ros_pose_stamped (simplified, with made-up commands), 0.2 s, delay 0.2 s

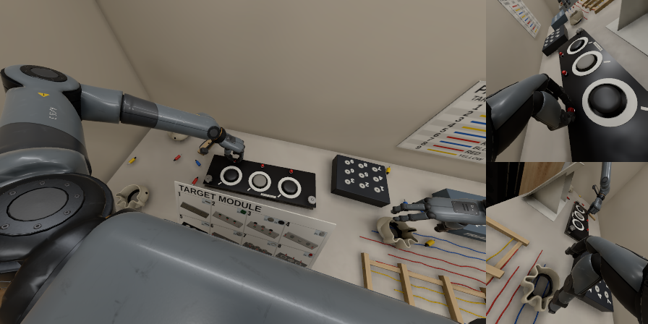R 391 -469 133, 0 0 -100, 8 100 0, 96, tips 17 -13 122, 29 102 125, 6 107 125, -13 40 67. L 493 171 60, 0 0 -100, -28 96 0, 1, tips 17 -33 123, 24 -55 124, 6 -45 63, -14 -43 56. Base. Head 17 57. Camera 117 21 664, 52 16 -84, 29 -96 0
right_pose: {position: {x: 0.3914, y: -0.4689, z: 0.1332}, orientation: {x: -0.042, y: -0.999, z: -0.002, w: 0.000}}
right_gripper: {position: 0.0960}
right_thumb: {thumb_x: 0.0167, thumb_y: -0.0129, thumb_z: 0.1218}
right_index: {index_x: 0.0286, index_y: 0.1018, index_z: 0.1249}
right_middle: {middle_x: 0.0056, middle_y: 0.1069, middle_z: 0.1246}
right_ring: {ring_x: -0.0131, ring_y: 0.0402, ring_z: 0.0666}
left_pose: {position: {x: 0.4927, y: 0.1712, z: 0.0603}, orientation: {x: -0.141, y: 0.990, z: 0.000, w: 0.000}}
left_gripper: {position: 0.0007}
left_thumb: {thumb_x: 0.0172, thumb_y: -0.0329, thumb_z: 0.1233}
left_index: {index_x: 0.0243, index_y: -0.0554, index_z: 0.1243}
left_middle: {middle_x: 0.0056, middle_y: -0.0447, middle_z: 0.0634}
left_ring: {ring_x: -0.0136, ring_y: -0.0430, ring_z: 0.0561}
base: {forward: 0.0000, left: 0.0000, turn_left: 0.000}
head: {pan: 0.299, tilt: 1.000}

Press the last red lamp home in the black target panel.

right_pose: {position: {x: 0.3915, y: -0.4691, z: 0.1331}, orientation: {x: -0.042, y: -0.999, z: -0.002, w: 0.000}}
right_thumb: {thumb_x: 0.0166, thumb_y: -0.0127, thumb_z: 0.1220}
right_index: {index_x: 0.0295, index_y: 0.1058, index_z: 0.1230}
right_middle: {middle_x: 0.0056, middle_y: 0.1070, middle_z: 0.1246}
right_ring: {ring_x: -0.0132, ring_y: 0.0402, ring_z: 0.0662}
left_pose: {position: {x: 0.4943, y: 0.1702, z: 0.0673}, orientation: {x: -0.141, y: 0.990, z: 0.000, w: 0.000}}
left_gripper: {position: 0.0040}
left_thumb: {thumb_x: 0.0170, thumb_y: -0.0304, thumb_z: 0.1236}
left_index: {index_x: 0.0243, index_y: -0.0584, index_z: 0.1246}
left_middle: {middle_x: 0.0056, middle_y: -0.0448, middle_z: 0.0634}
left_ring: {ring_x: -0.0135, ring_y: -0.0430, ring_z: 0.0560}
